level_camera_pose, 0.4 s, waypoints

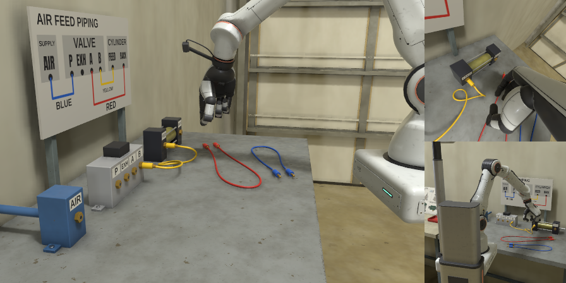R -21 263 1176, -12 95 -29, -12 28 95, 12, tips 24 43 154, 25 90 156, 9 62 105, -14 57 93, -30 56 84. Camera 1232, 0 26 97, 100 -1 0
R495566544488595471488528595012t500500500i500500500m500500500r500500500l500500500

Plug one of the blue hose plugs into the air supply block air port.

R509567540505591459452538579011t500500501i500500501m500500501r500499500l500500499
